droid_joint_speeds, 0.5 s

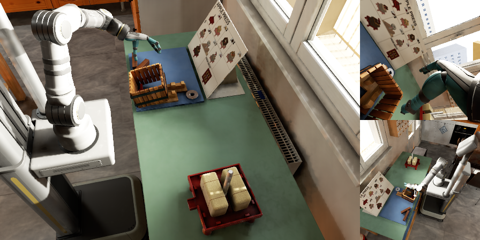R joints -72 14 -8 109 -62 72 92, 370 269 244, 26 -41 -88, 95 -6 31, 81, tips 13 -13 101, 18 86 105, 4 91 104. Torso joints 536. Base. Camera 289 -677 987, 14 61 -78, 98 -22 1

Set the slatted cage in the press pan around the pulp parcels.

[-0.02, 0.55, 0.06, -0.24, 0.15, 0.31, -0.11, 0.00, 0.000, 0.004, 0.002, 0.000, 0.000, 0.000, 0.000, 0.000, 0.000, 0.000, 0.000, 0.000, 0.000]
